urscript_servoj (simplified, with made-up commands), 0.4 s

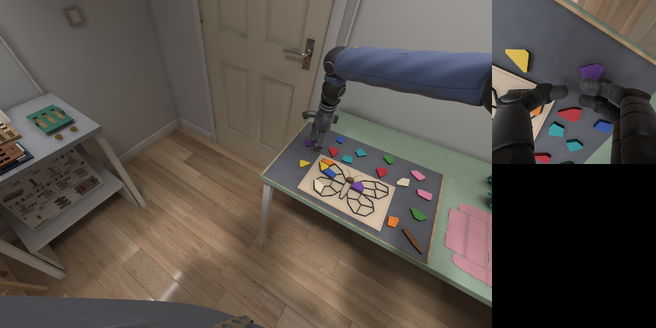R joints 93 5 -111 65 -72 11 138, 902 64 41, -1 0 -100, 97 23 -1, 17, tips 0 -21 158, 15 19 160, -15 19 160. Torso joints 680. Camera 130 32 714, 60 29 -75, 43 -90 0
servoj([1.6225, 0.0926, -1.9354, 1.1387, -1.2629, 0.1966, 2.4078])
rq_move(227)
set_thumb([0.000, -0.021, 0.158])
set_index([0.015, 0.019, 0.160])
set_middle([-0.015, 0.019, 0.160])
set_torso([0.680])

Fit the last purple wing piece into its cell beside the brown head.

servoj([1.5781, 0.0270, -1.8951, 1.0038, -1.2915, 0.1717, 2.6425])
set_index([0.015, 0.019, 0.161])
set_torso([0.683])
